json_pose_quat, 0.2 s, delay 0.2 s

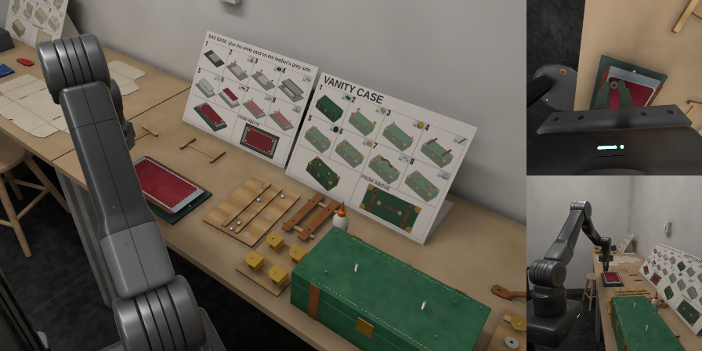R 142 618 50, 0 0 -100, 71 71 0, 15. Base. Camera 9 -428 834, 37 68 -64, 88 -48 0
{"arm": {"position": [0.142, 0.618, 0.050], "rotation": [0.000, 0.383, 0.924, 0.000], "gripper": 0.015}, "base": [0.000, 0.000, 0.000]}

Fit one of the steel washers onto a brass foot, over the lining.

{"arm": {"position": [0.142, 0.619, 0.048], "rotation": [-0.001, 0.383, 0.924, 0.001], "gripper": 0.012}}
